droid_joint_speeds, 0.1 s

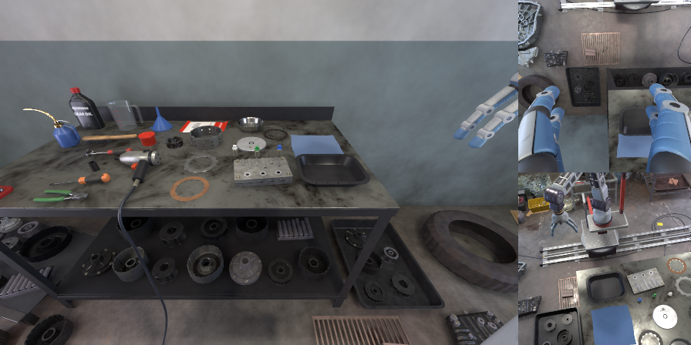R joints 38 9 92 0 80 -128, 687 -297 313, 0 0 -100, 0 100 0, 126, tips 18 -74 147, 18 74 147, -18 74 147, -18 -74 147. Torso joints 319. Base. Camera 327 190 487, 81 0 -59, 0 -100 0

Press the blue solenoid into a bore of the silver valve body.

[0.01, -0.01, 0.00, 0.01, 0.00, -0.02, 0.00, 0.000, 0.000, 0.000, 0.000, 0.000, 0.000, 0.000, 0.000, 0.000, 0.000, 0.000, 0.000, 0.000, 0.004, 0.152, 0.00]
